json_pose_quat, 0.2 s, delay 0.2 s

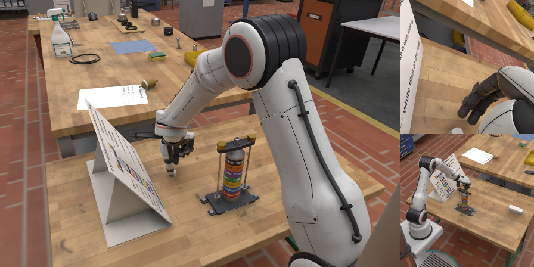R 701 91 49, 0 0 -100, 93 -37 0, 40, tips 21 35 177, 34 97 178, 9 97 178, -14 57 94, -30 55 85. Base. Camera -100 295 725, 78 -30 -55, -34 -94 3
{"arm": {"position": [0.701, 0.091, 0.049], "rotation": [0.000, 0.828, 0.560, -0.002], "gripper": 0.040, "thumb": [0.021, 0.035, 0.177], "index": [0.034, 0.097, 0.178], "middle": [0.009, 0.097, 0.178], "ring": [-0.014, 0.057, 0.094], "little": [-0.030, 0.055, 0.085]}, "base": [0.000, 0.000, 0.000]}

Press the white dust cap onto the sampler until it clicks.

{"arm": {"position": [0.702, 0.091, 0.029], "rotation": [0.001, 0.829, 0.560, -0.001], "thumb": [0.022, 0.036, 0.177], "little": [-0.030, 0.055, 0.084]}}
